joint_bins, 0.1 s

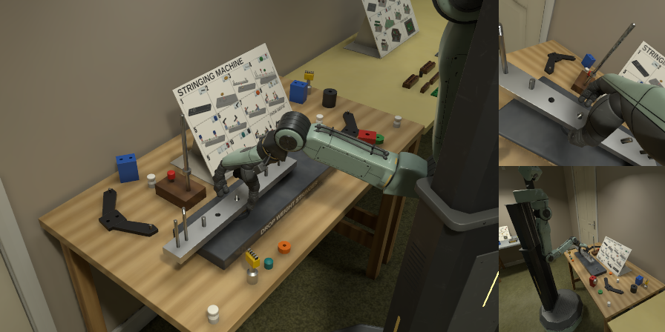R joints -56 -14 120 -10 -69 24, 315 337 90, -4 9 -100, 82 57 2, 68, tips 20 12 149, 30 100 150, 8 100 150, -13 48 80. Torso joints 704. Base. Camera -610 602 895, 77 -25 -59, -30 -95 1

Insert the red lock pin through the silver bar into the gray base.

128 129 131 128 124 127 151 128 128 128 128 128 128 128 128 128 128 128 128 128 128 128 128
